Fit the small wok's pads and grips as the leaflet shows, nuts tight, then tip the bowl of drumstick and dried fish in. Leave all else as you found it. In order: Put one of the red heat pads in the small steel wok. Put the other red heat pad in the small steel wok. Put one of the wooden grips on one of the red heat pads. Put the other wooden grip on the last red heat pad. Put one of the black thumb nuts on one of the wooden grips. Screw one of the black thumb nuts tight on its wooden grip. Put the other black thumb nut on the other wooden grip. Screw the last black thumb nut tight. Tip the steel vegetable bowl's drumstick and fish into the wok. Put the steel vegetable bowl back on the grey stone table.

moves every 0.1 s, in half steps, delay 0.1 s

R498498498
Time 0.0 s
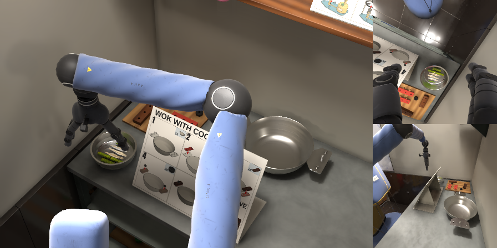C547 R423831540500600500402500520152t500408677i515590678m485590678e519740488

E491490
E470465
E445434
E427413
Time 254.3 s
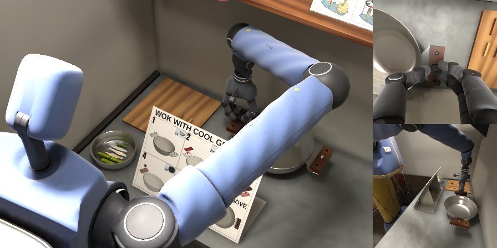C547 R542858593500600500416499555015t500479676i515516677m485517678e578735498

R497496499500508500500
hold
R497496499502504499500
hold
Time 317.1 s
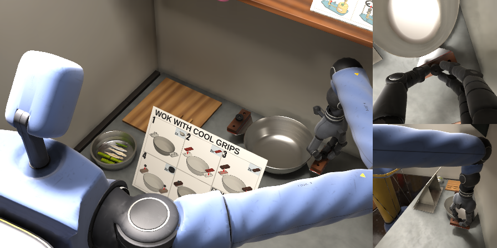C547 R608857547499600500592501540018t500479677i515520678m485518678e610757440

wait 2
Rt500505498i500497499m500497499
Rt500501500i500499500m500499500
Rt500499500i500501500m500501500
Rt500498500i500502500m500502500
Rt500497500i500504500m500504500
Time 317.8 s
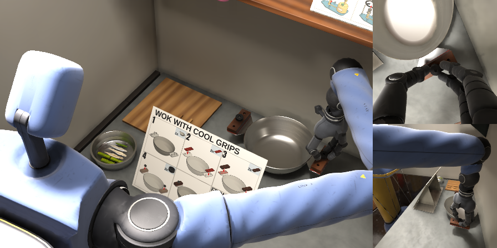C547 R608857547499600501593500536021t500477677i515522678m485519678e610757440

hold
Ri500502500m500503500
hold
hold
Rm500501500
hold
Ri500499500
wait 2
R497496499500494500500
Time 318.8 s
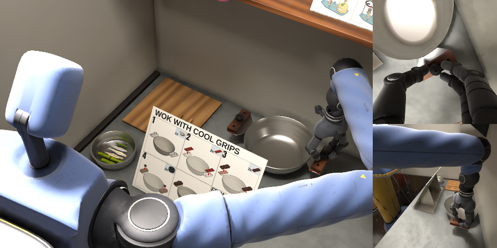C547 R608857547499600501593500536026t500475677i515523678m485523678e610757440

R497496499500472500500
R497496499500450500500
R497496499500442500500
R497496499500440500500
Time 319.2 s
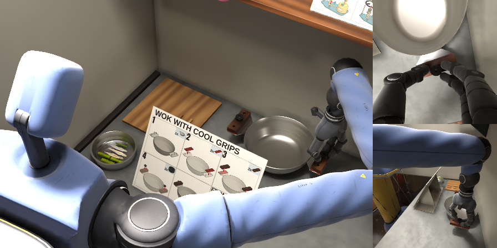C547 R608857547499600501578500563026t500475677i515523678m485523678e610757440

R497496499500440500500
R497496499500440500500
R497496499500440500500
R497496499500442500500
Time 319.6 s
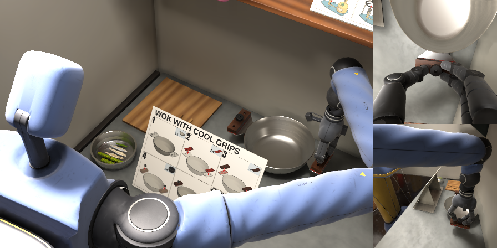C547 R608857547498600500541500591026t500475677i515523678m485523678e610756441

R499496498502442499500
R499498498502440499500
R497498499499440498500
R496496500499440498500
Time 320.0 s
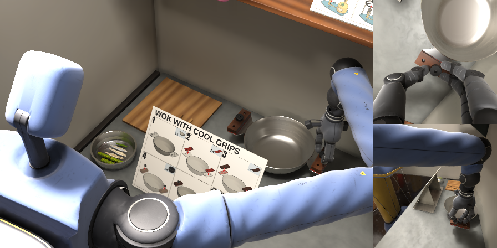C547 R608858547499600500502500600026t500475677i515523678m485523678e610755440

R497496499500440500500
R498496496500440500500
R499496498500440500500
R497496499500440500500
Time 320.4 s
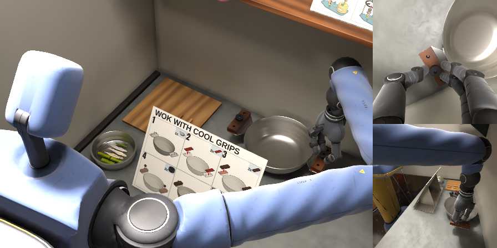C547 R608857547499600500452500587026t500475677i515523678m485523678e610754441

R497496499499442498500
R497496499499448498500
R497496499500468500500
R497496499
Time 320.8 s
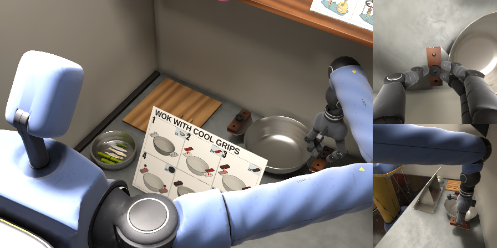C547 R608857547499600499424500565026t500475677i515523678m485523678e609753442

hold
hold
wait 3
Rt500506500i500494500m500495500
hold
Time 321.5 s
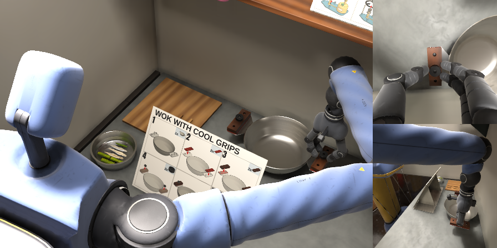C547 R608857547499600499423500564024t500476677i515522678m485523678e609753442

Rt500501500i500494500m500495500
Rt500500499i500494500m500499500
Ri500494500
Ri500494499
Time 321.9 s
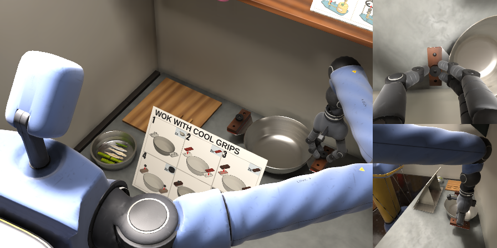C547 R608857547499600499423500564019t500476677i515515679m485520679e609753442

Rt500505499i500498499m500497499
Rt500508498i500496498m500495499
Rt500507498i500497498
Rm500496499
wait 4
R497496499500506500500
R497496499500534500500
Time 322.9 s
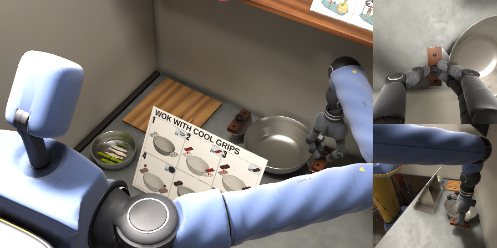C547 R608857547499600499424500565018t500477677i515515678m485519679e609753442

R497496499500560500500
R497496499500570500500
R496496497500572500500i500496498
R496496497500572500500t500507497i500495498m500495498
